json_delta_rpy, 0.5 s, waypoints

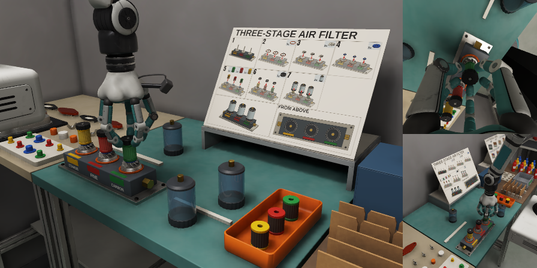R 382 -13 126, 0 0 -100, -87 49 0, 42, tips 0 -29 146, 27 -9 146, 17 23 146, -17 23 147, -27 -9 146. Base. Camera -79 -615 391, 72 61 -33, 64 -77 -3

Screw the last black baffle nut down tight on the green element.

{"arm": {"position": {"x": -0.1, "y": -0.2, "z": -0.8}, "rotation": {"roll": -0.1, "pitch": 0.1, "yaw": -4.6}, "grip": 0.19, "thumb": {"thumb_x": 0.0, "thumb_y": 4.8, "thumb_z": 0.0}, "index": {"index_x": -4.0, "index_y": 2.0, "index_z": 0.0}, "middle": {"middle_x": -3.1, "middle_y": -4.0, "middle_z": 0.0}, "ring": {"ring_x": 3.9, "ring_y": -5.7, "ring_z": -0.6}, "little": {"little_x": 4.0, "little_y": 2.0, "little_z": 0.0}}, "base": {"forward": 0.2, "left": -0.1, "turn_left": 0.0}}
